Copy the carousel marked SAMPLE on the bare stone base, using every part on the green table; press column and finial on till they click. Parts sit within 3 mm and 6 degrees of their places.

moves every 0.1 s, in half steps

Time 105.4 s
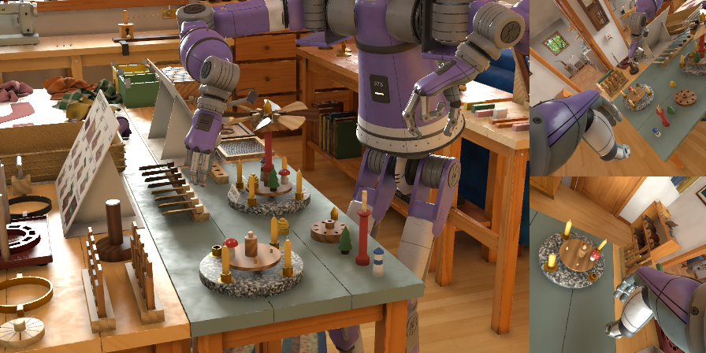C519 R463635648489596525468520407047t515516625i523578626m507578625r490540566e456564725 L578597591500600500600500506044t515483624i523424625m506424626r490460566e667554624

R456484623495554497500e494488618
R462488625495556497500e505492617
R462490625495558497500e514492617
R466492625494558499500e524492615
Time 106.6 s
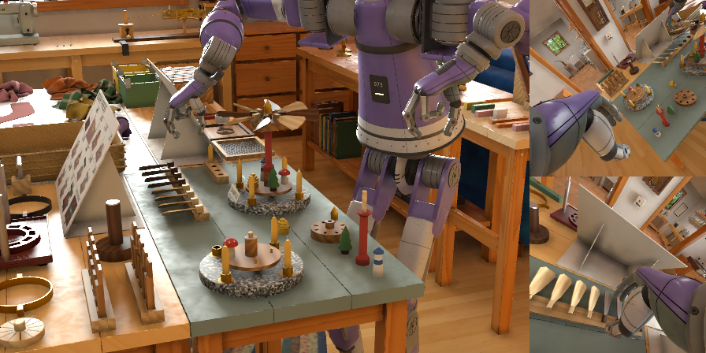C519 R447633727508600506400508503047t515516625i523578626m507578625r490540566e479556792 L578597591500600500600500506044t515483624i523424625m506424626r490460566e667555624

R506512630497556507500e580484566
R513514625497550507500
R520518628499550506500
R522520627499548506500e578480541
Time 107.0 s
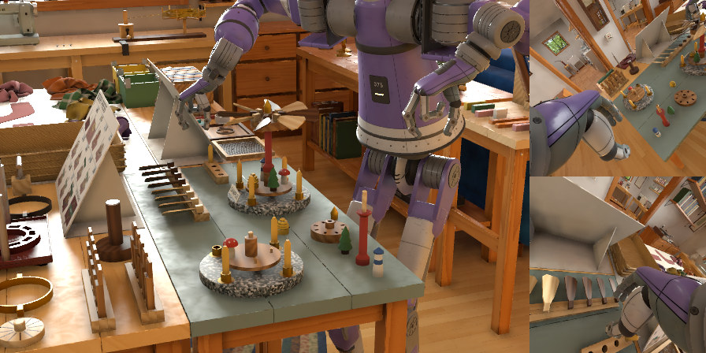C519 R450636754504600501408503539047t515516625i523578626m507578625r490540566e496552804 L578597591500600500600500506044t515483624i523424625m506424626r490460566e667555624

R525526622499544506500e573488532
R527534618499540506500e569488528
R526544609500534504500e552496517
R520550584501526503500e529506509
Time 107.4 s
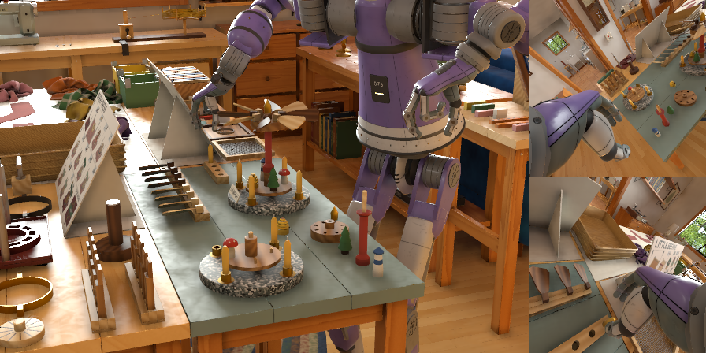C519 R455644778501600500422501563047t515516625i523578626m507578625r490540566e510550810 L578597591500600500600500506044t515483624i523424625m506424626r490460566e667555624

R513554557501518503500e507516503
R506550529
R501540512500504500500
R501526503
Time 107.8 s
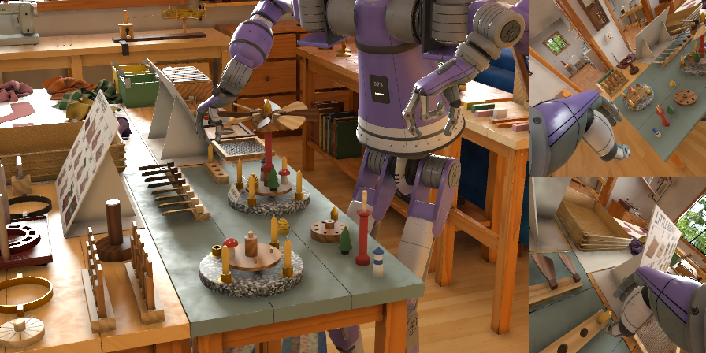C519 R457653783500600500426500568047t515516625i523578626m507578625r490540566e509553810 L578597591500600500600500506044t515483624i523424625m506424626r490460566e667555624

R500510500
hold
hold
hold
R501516498t500505500i500496500m500496500
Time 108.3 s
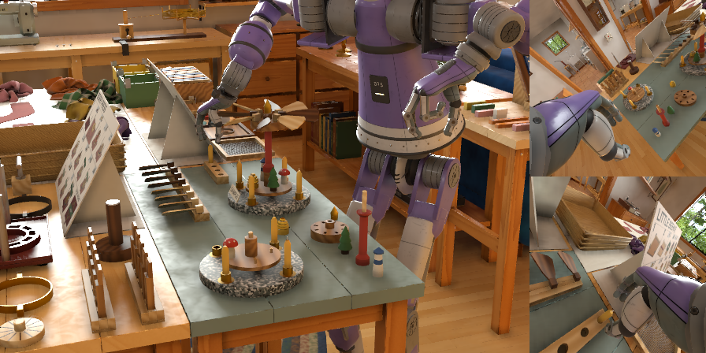C519 R457654783500600500426500568047t515516625i523578626m507578625r490540566e509554810 L578597591500600500600500506044t515483624i523424625m506424626r490460566e667555624

R501530498t500506500i500495500m500490500
R501540498500498500500t500506500i500495500m500495500
R498538499t500506500i500494500m500495500e468514487
R500532500t500502499i500498499e467506487
